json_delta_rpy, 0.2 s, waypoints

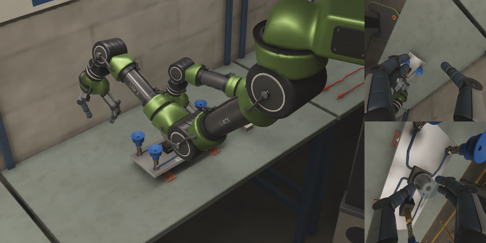R 571 -290 120, -36 -8 -93, -91 -19 37, 41, tips 0 -29 144, 12 28 146, -12 31 147. L 690 55 350, -7 -1 -100, 98 17 -7, 64, tips 0 41 145, 12 -40 146, -12 -40 146. Base. Camera -141 1070 1284, 38 -70 -60, -89 -46 -2

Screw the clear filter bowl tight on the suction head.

{"right": {"position": {"x": -0.1, "y": 1.3, "z": -0.7}, "rotation": {"roll": -0.2, "pitch": 0.2, "yaw": 0.1}, "grip": 0.46, "thumb": {"thumb_x": 0.0, "thumb_y": -9.0, "thumb_z": 1.0}, "index": {"index_x": 0.0, "index_y": 10.8, "index_z": 0.0}, "middle": {"middle_x": 0.0, "middle_y": 5.8, "middle_z": -1.0}}, "left": {"position": {"x": -0.1, "y": 0.4, "z": 0.1}, "rotation": {"roll": -0.1, "pitch": -0.1, "yaw": 0.0}, "thumb": {"thumb_x": 0.0, "thumb_y": 0.1, "thumb_z": 0.0}, "index": {"index_x": 0.0, "index_y": -0.3, "index_z": 0.0}, "middle": {"middle_x": 0.0, "middle_y": -0.1, "middle_z": 0.0}}, "base": {"forward": 0.1, "left": 0.0, "turn_left": 0.0}}
